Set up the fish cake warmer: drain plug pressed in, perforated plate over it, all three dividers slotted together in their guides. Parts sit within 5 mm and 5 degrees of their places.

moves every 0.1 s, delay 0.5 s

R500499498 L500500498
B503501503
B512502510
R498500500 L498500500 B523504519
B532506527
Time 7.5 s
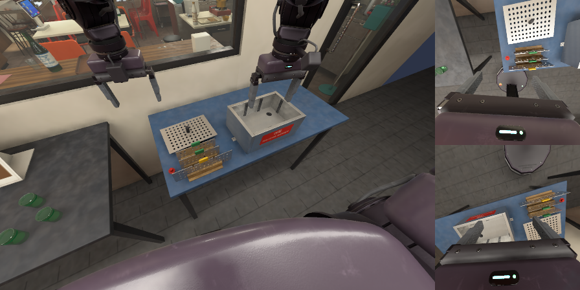C553 R540566340500600500403500476110e590490282 L442566341500600500597500524110e419496269

B537507532
B538507533
B535506530
B528505524
B518504516
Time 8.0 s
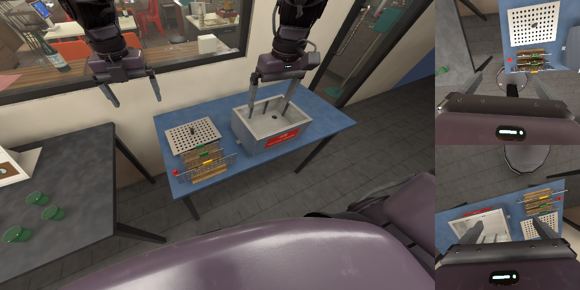C553 R540566341500600500403500476110e588490284 L441565342500600500597500524110e418496271

hold
hold
hold
hold
hold
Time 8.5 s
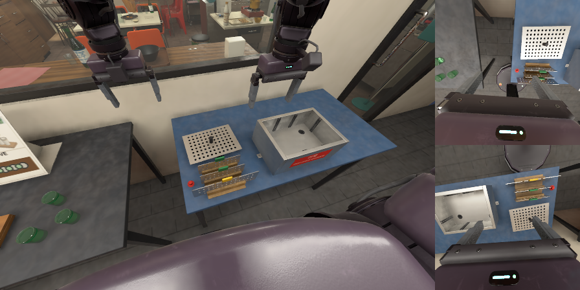C553 R540566339500600499403500476110e592490279 L442566341500600500597500524110e420496267

hold
hold
hold
hold
hold
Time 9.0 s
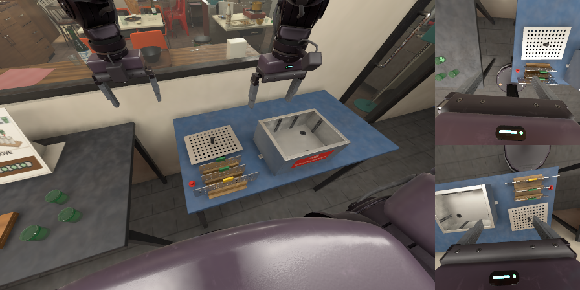C553 R540566340500600500403500476110e589490283 L442565341500600500597500524110e418496270

hold
R499495500e497495503 L499495499e503497503
R499486499e497487503 L499487499e502488503
R500478498e497480502 L500479498e503481502
R500475497e496478501 L500475497e504479502
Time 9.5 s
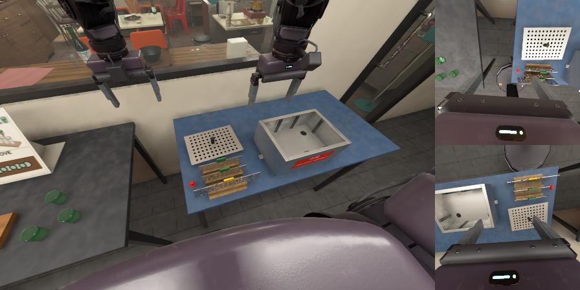C553 R540566340500600500403500476110e590490282 L442565341500600500597500524110e419496269

R500475498e496478501 L500475498e505480503
R499478499e496479503 L499478499e503481503
R499485499e499482505 L499485499e500483504
R499493499e500490505 Le499491504
Re498497503
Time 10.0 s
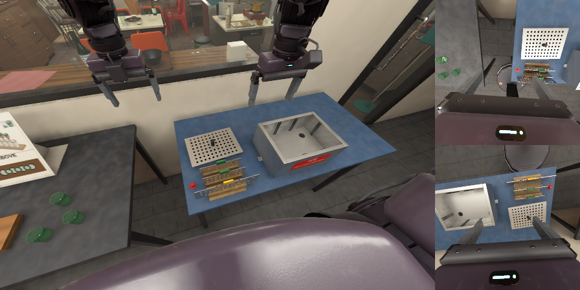C553 R540565340500600500403500476110e590491282 L442565341500600500597500524110e419497269

hold
hold
hold
L494501496e499499498
L487505493e496496494
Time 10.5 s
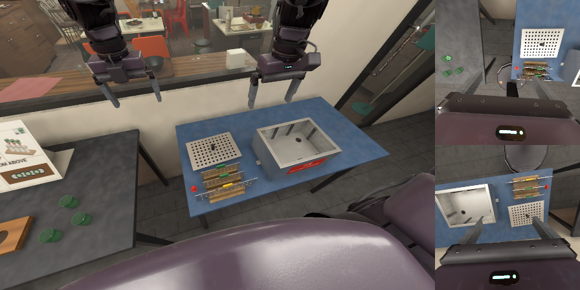C553 R540566340500600500403500476110e590490282 L442566341500600500597500524110e419496269

L479508490e492495489
L473511487e486498488
R499499498 L468514486e480503489
L465517486e477506490
L465517486e478507490
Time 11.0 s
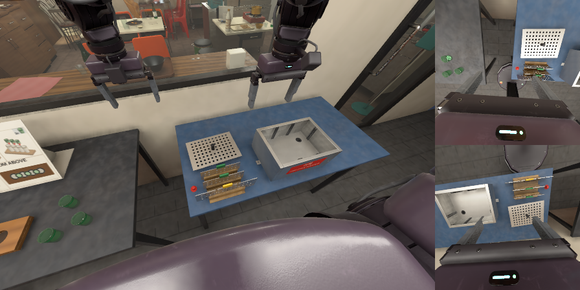C553 R540566340500600500403500476110e590490282 L439567340500600500597500524110e417495267

L465516485
L465516485
L465517484
L466517484
L466516485
